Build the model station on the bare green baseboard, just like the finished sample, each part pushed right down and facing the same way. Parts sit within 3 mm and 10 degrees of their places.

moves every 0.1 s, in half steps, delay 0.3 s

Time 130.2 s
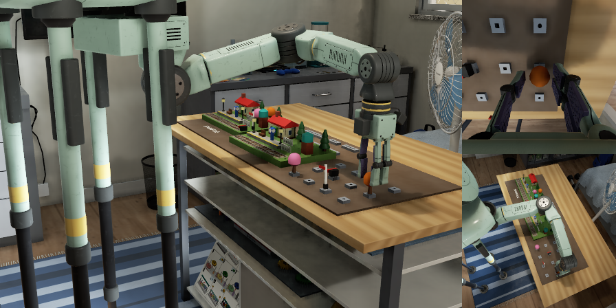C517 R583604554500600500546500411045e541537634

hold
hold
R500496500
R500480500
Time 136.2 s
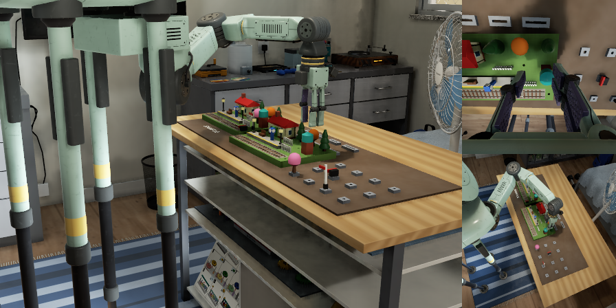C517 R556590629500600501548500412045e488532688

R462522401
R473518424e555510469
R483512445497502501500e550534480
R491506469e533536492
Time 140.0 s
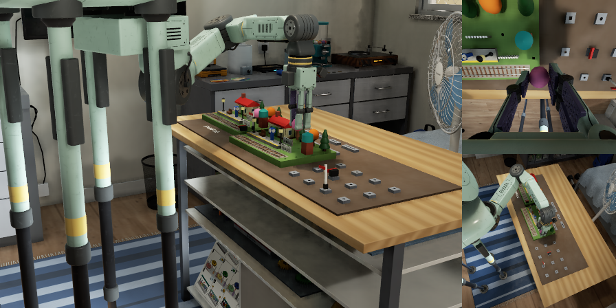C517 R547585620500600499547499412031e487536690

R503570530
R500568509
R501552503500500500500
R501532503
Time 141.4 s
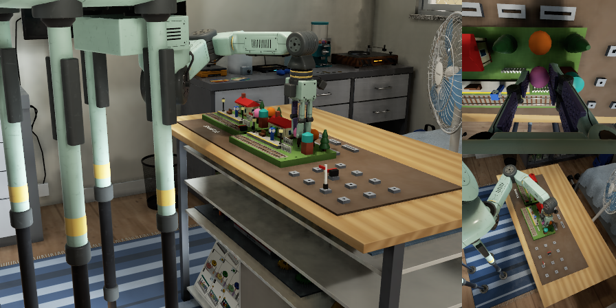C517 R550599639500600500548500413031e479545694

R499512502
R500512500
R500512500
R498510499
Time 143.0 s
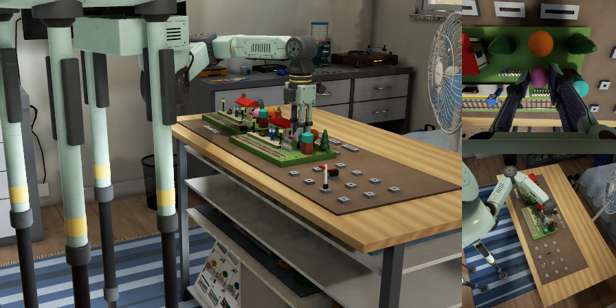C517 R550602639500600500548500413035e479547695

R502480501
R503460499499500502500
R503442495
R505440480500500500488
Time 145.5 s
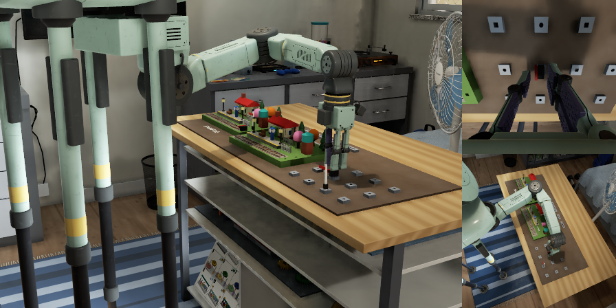C517 R567606586500600500545500411029e525542666

R501512503
R502508501
R500504500
hold
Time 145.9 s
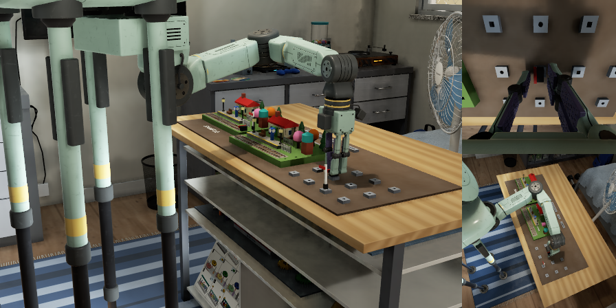C517 R567609586500600500545500411029e525543666

R500500500500498500480
hold
hold
hold
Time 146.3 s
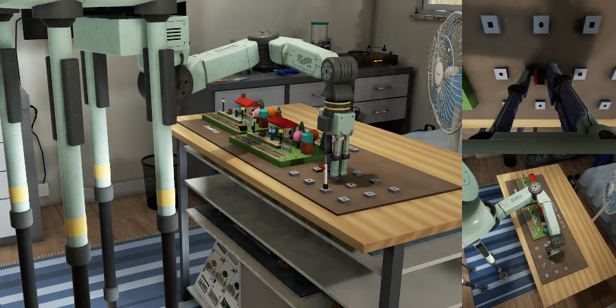C517 R567610586500600500545500411029e525543666

hold
hold
R500496500
R500482500
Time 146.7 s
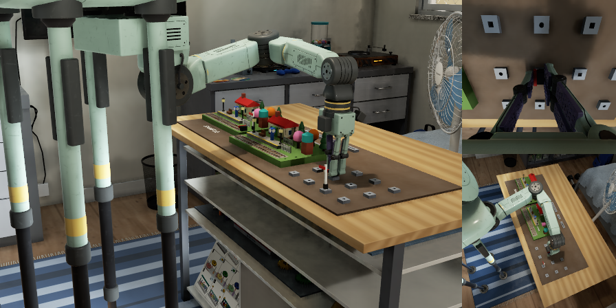C517 R567610586500600500546500411016e525543666

R499464502
R486454515
R466454532
R445464553e443486552
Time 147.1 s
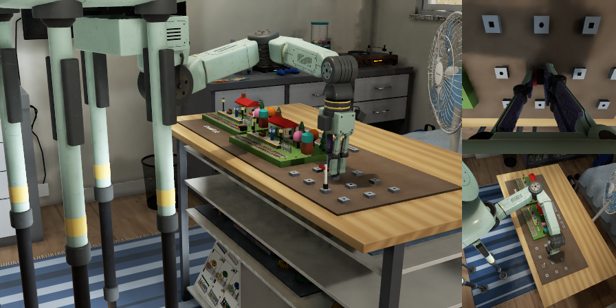C517 R567609586500600500546500411016e525543666

R428478569500498500500e426498564
R419494578
R416502579501498503500
R423510569501498503500
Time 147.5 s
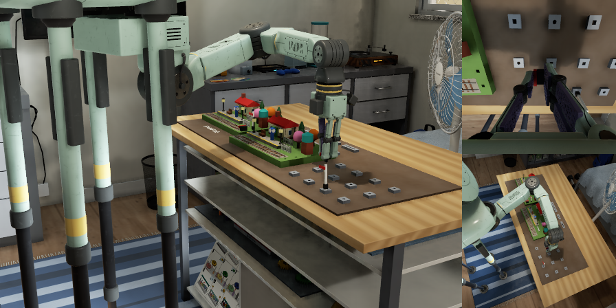C517 R561600592501600500546499411016e518538672

R435516559501498503500
R458520540
R478522522
R493518510
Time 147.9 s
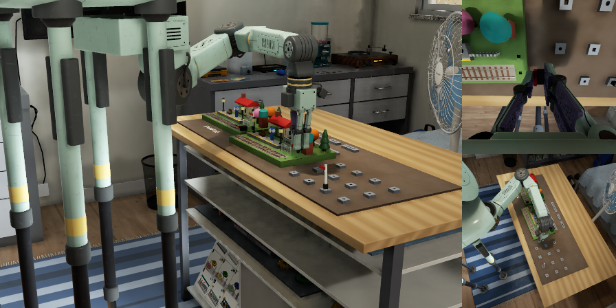C517 R544600608501600500548499412016e498539686

R498512504
R499506502
hold
hold
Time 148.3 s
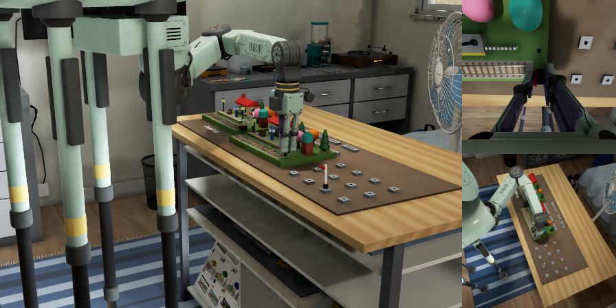C517 R538604613500600500548500412016e490542690

hold
R502502501
R502506501500498500500
R502508501
R502508501
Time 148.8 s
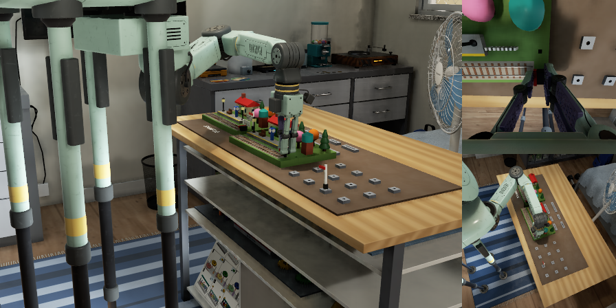C517 R538604614500600500548500412016e490542690

R502510501
R500510500
R502512501
R502510501
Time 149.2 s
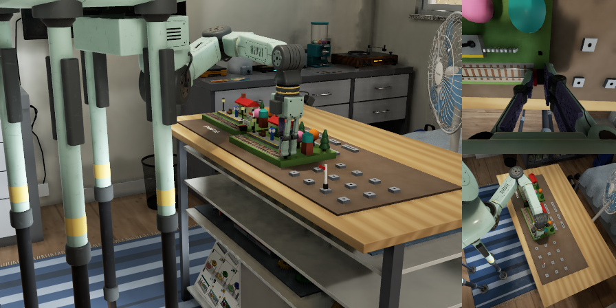C517 R538606614500600500549500413016e490543690

R502508501
hold
hold
R500500500
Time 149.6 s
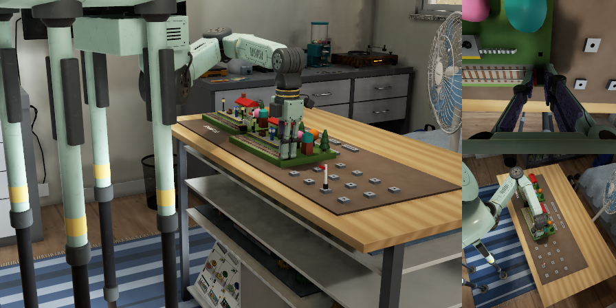C517 R538608614500600500549500413016e490543690

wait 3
R502500501500500500515
R500500500500500500509
hold
hold
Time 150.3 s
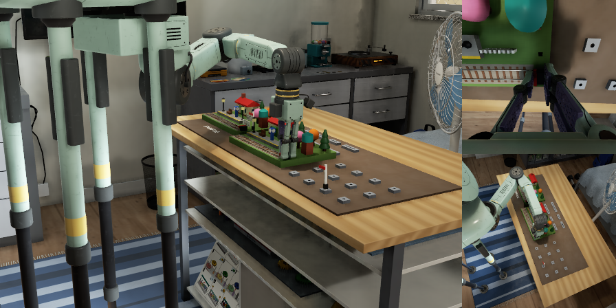C517 R538608614500600500549500413016e490543690

R502494501
R501478503
R503462495500508500495
R511452474498526499500
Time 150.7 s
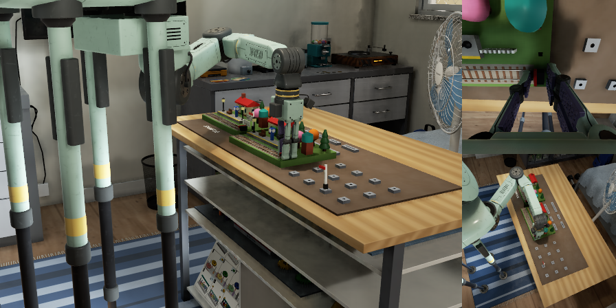C517 R538608614500600500549500413025e490543690

R519454452498546499500
R526462430499562497500
R526474421499570497500
R528482416497576496500
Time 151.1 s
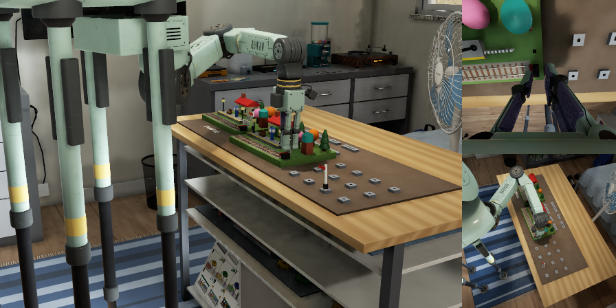C517 R540600611500600499538499407020e492541689

R529488418497576496500e582518447
R529490418497576496500
R529492418497574496500
R529492418498574495500
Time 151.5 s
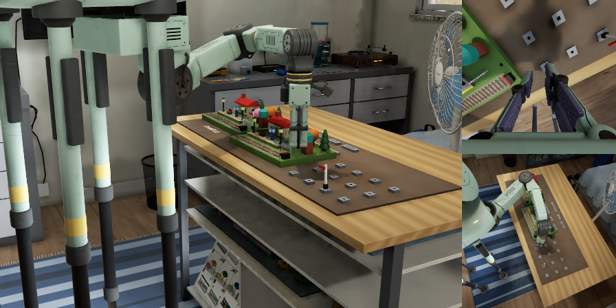C517 R546594594501600498487498401020e508540680

R530494421498574495500
R530500421498574495500
R526508430498564495500
R518514451500544496500
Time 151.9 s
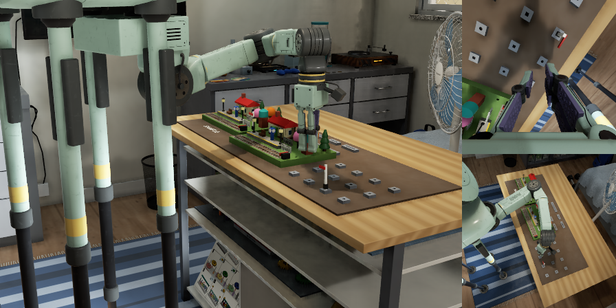C517 R552593577502600496438498422020e523542668

R511514472499526497500
R505510489
hold
hold
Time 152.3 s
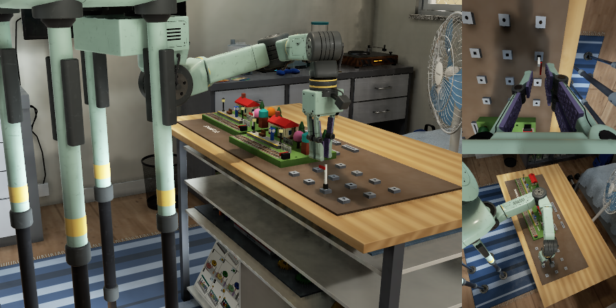C517 R556594565503600495412500452020e533545656

hold
R501514498498500499500
R502528496496500498500
R501530498
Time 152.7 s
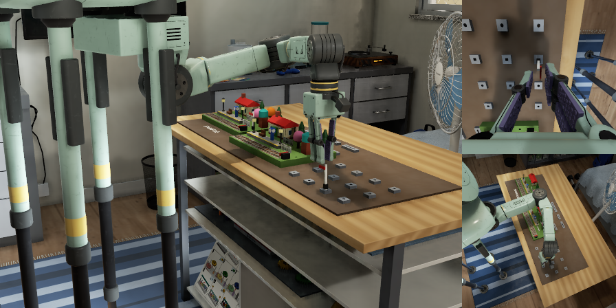C517 R557595564503600494411500454020e534546655

R500520500
R498512499
R501508498500500500480
hold
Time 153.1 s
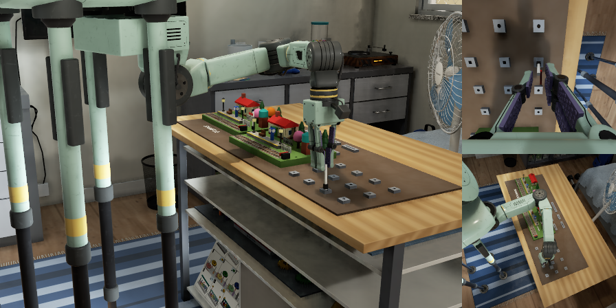C517 R557600564504600493411500454020e534548655

hold
hold
hold
hold
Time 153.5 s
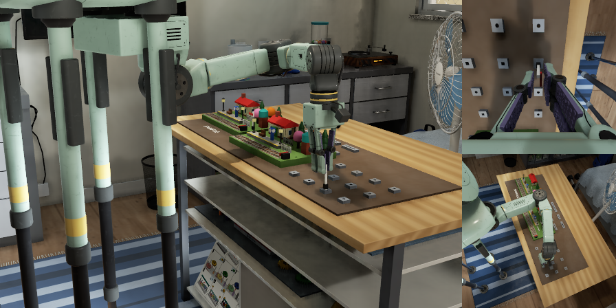C517 R557601563504600493411500454012e534549655

R500496500
R498480499e501496498
R498464504e498488499
R495454524502500501500e487484518
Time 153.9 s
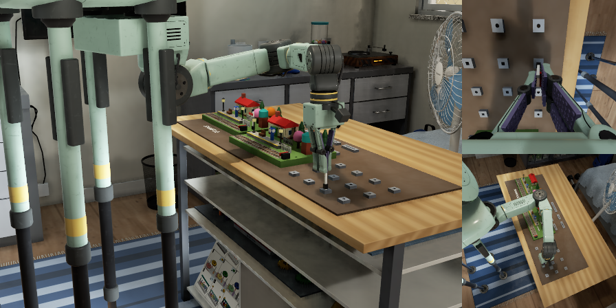C517 R557601563504600493411500454007e534549655

R490454553
R481466584504498502500
R475480608505498503500
R475490619504498504500
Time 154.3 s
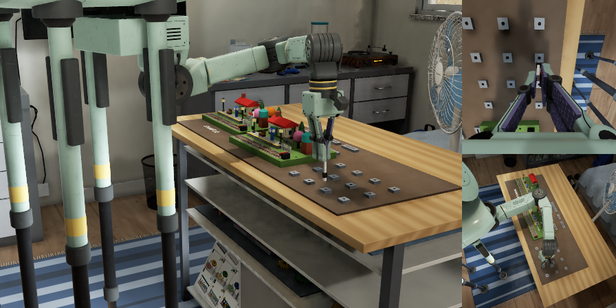C517 R556594567504600493411500454007e533547657

R476498622504498504500e408492582
R475502619507498504500e404482573
R476502617507498504500e403490566
R478508607
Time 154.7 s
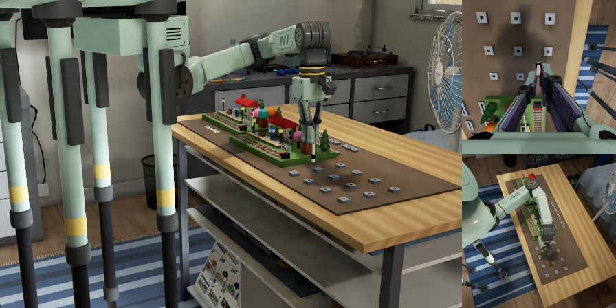C517 R551590592502600496412500453007e515546676

R483516592503498504500e419502542
R488522565e437482524
R493522537504500502500e462482513
R496518516
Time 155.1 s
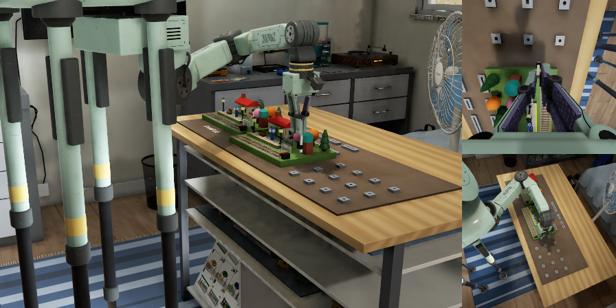C517 R547591612501600498412500452007e500545686

R497514505
hold
hold
hold
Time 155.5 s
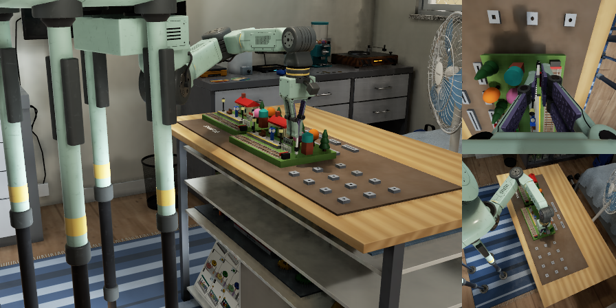C517 R545595619500600500412500452007e491544690

R503502499
R503504499500498500500
R503508499
R500508500
R500510500
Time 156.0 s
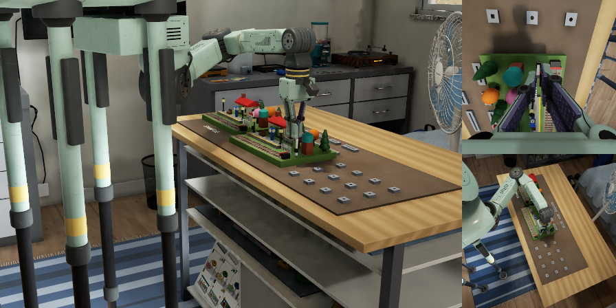C517 R545596619500600500412500452007e491544690

R500510500
R500510500
R500508500
R500506500
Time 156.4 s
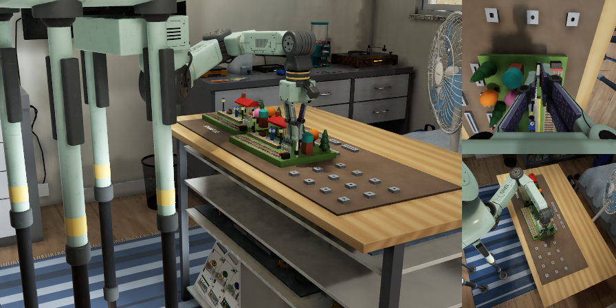C517 R546597619500600500413500451007e491545690

R500504500
hold
hold
R500500500
hold
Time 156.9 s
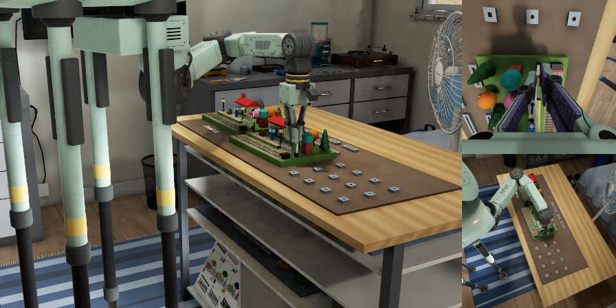C517 R546599619500600500413500451007e491545691

hold
hold
R500500500500500500514
R500500500500500500509
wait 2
R500490500
R499470502
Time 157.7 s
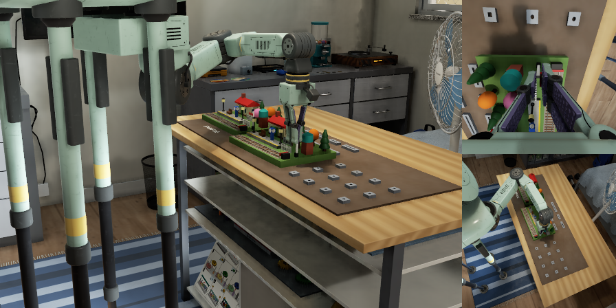C517 R546599619500600500413500451011e491545691

R499444502500498500540
R499414502500498500540
R500406500500500500540
R502422501500502500540
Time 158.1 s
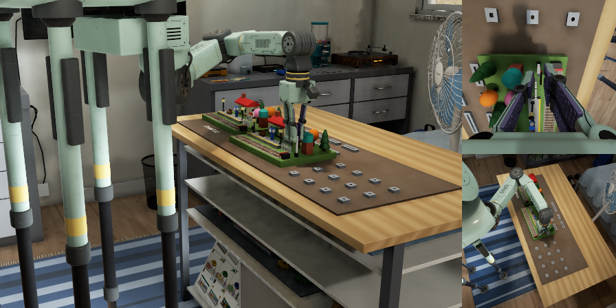C517 R545594619500600500413500451016e490542690

R500452500500500500540
R500478500500500500534
hold
hold
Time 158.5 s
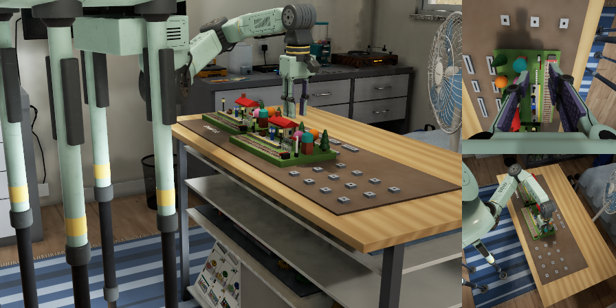C517 R545579619500600500413500451036e490536689

hold
hold
hold
hold
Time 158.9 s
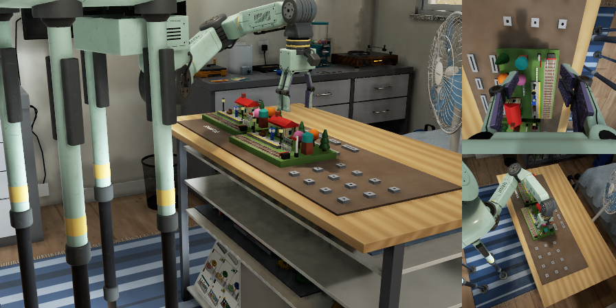C517 R545576619501600500413500451070e490534688

hold
hold
hold
hold
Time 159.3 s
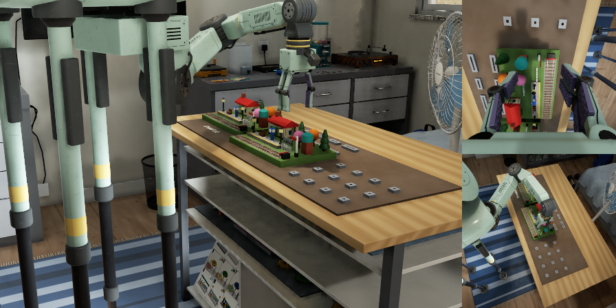C517 R545576619500600500413500451070e490534688

hold
hold
hold
hold
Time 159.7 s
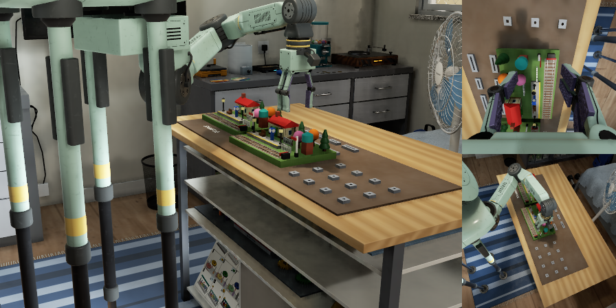C517 R545576619500600500413500451070e490534688

done
